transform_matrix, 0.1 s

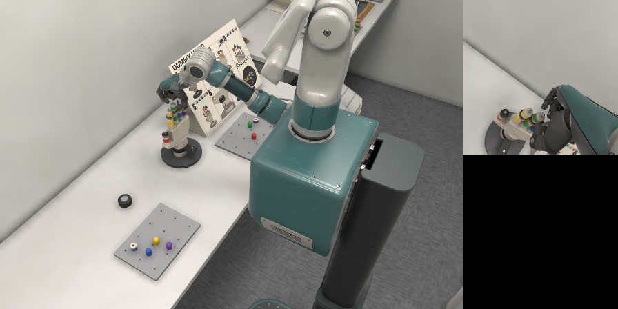R 588 -279 988, 4 -1 -100, 100 -3 4, 17, tips 17 24 107, 17 70 108, 6 43 74, -10 41 65, -21 39 59. Base. Camera -84 516 1809, 35 -61 -71, -87 -50 0
matrix: 0.029 0.999 0.039 0.588 1.000 -0.029 -0.007 -0.279 -0.006 0.039 -0.999 0.988; gripper: 0.017; thumb: 0.017 0.024 0.107; index: 0.017 0.070 0.108; middle: 0.006 0.043 0.074; ring: -0.010 0.041 0.065; little: -0.021 0.039 0.059
base: 0.000 0.000 0.000

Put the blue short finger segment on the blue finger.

matrix: 0.029 0.999 0.038 0.588 1.000 -0.029 -0.007 -0.279 -0.005 0.039 -0.999 1.001; ring: -0.010 0.040 0.065
